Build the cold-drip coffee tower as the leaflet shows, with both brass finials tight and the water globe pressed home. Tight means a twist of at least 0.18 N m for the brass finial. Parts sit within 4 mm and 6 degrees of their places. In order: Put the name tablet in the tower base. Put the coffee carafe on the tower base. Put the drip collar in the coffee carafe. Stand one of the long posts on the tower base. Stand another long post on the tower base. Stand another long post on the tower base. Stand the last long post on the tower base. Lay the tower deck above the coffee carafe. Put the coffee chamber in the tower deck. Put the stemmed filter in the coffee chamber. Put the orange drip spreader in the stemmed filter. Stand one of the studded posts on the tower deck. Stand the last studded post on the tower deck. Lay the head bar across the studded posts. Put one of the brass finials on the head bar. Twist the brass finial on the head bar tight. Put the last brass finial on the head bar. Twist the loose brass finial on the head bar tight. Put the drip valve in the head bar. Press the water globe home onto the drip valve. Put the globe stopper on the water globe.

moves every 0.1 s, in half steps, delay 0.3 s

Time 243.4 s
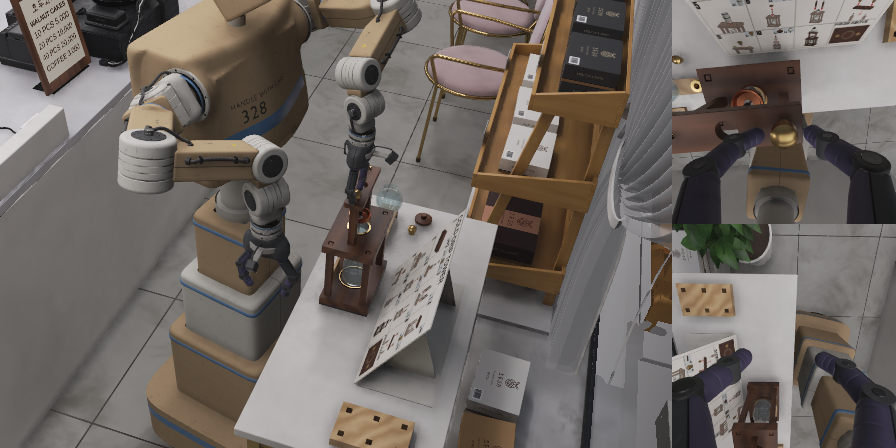C541 R480774514500600500406500533059t500461646i500537647e433686498 L527776593500600500475500403037t500527646i500474646e542683641

L498498503500382500500e496500495
L498498503500382500500
L498498503500382500500e495498497
L498498503500382500500e497500498
L500496504500400500500e495494497
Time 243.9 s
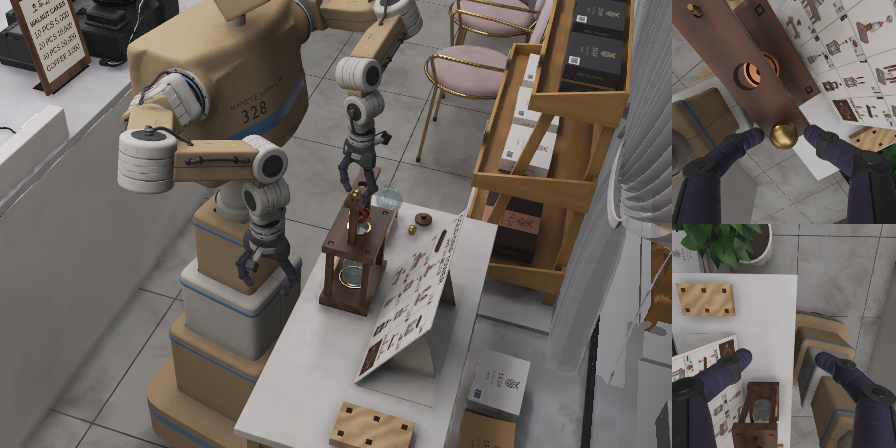C541 R480774514500600500406500533059t500461646i500537647e433686498 L527776593500600500579499439037t500527646i500474646e544687641

L498498503499430502500
L498498503499460502500t500494500i500510501e497498498
L500498504500482500500
Lt500494499i500504500
Lt500494500i500504500
